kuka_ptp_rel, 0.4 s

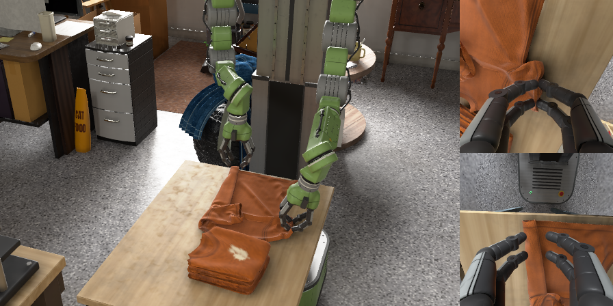R joints -30 -24 16 106 138 121 75, 300 -72 64, 0 0 -100, -7 100 0, 30, tips 18 -23 146, 18 23 147, -18 23 146, -18 -23 147. L joints 5 15 10 59 47 -103 -49, 529 174 25, 0 -26 -97, -26 93 -25, 0, tips 19 9 145, 18 -5 142, -18 -8 144, -18 7 144. Torso joints 829. Base. Camera 1818 423 1024, -82 -28 -50, -33 94 1

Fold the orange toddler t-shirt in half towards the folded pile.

R: PTP_REL {A1 4.46, A2 0.28, A3 -3.00, A4 -0.44, A5 9.97, A6 -8.23, A7 1.83}
R: GRIP(33.8)
R: SET_thumb({thumb_x 0.0, thumb_y -1.5, thumb_z 0.0})
R: SET_index({index_x 0.0, index_y 2.1, index_z -0.3})
R: SET_middle({middle_x 0.0, middle_y 1.4, middle_z 0.6})
R: SET_ring({ring_x 0.0, ring_y -2.7, ring_z -0.8})
L: SET_middle({middle_x 0.0, middle_y 1.2, middle_z -0.7})
L: SET_ring({ring_x 0.0, ring_y -1.2, ring_z -0.4})
